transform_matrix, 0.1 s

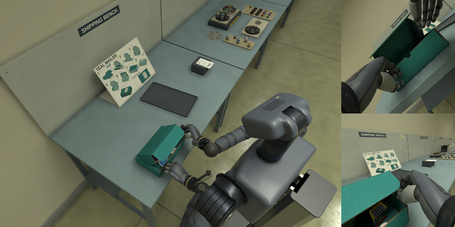R 492 -34 116, 72 37 -58, 64 -67 37, 2, tips 17 40 124, 21 61 125, 4 53 125, -12 52 121, -27 54 109. L 391 133 46, 65 17 -74, -75 2 -66, 10, tips 15 -34 125, 21 -59 125, 4 -59 125, -13 -60 122, -27 -62 109. Base. Camera -2 478 1152, 47 -43 -77, -68 -74 -1
right matrix: 0.253 0.642 0.724 0.492 0.640 -0.672 0.372 -0.034 0.725 0.369 -0.581 0.116; gripper: 0.002; thumb: 0.017 0.040 0.124; index: 0.021 0.061 0.125; middle: 0.004 0.053 0.125; ring: -0.012 0.052 0.121; little: -0.027 0.054 0.109
left matrix: 0.100 -0.754 0.650 0.391 -0.985 0.018 0.172 0.133 -0.141 -0.657 -0.741 0.046; gripper: 0.010; thumb: 0.015 -0.034 0.125; index: 0.021 -0.059 0.125; middle: 0.004 -0.059 0.125; ring: -0.013 -0.060 0.122; little: -0.027 -0.062 0.109
base: 0.000 0.000 0.000

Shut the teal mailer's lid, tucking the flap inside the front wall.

right matrix: 0.253 0.642 0.723 0.492 0.641 -0.671 0.372 -0.034 0.725 0.369 -0.582 0.116; gripper: 0.000; thumb: 0.015 0.041 0.124; index: 0.021 0.059 0.125
left matrix: 0.030 -0.755 0.655 0.404 -0.990 0.066 0.122 0.141 -0.135 -0.653 -0.745 0.046; middle: 0.004 -0.060 0.125; little: -0.028 -0.062 0.109
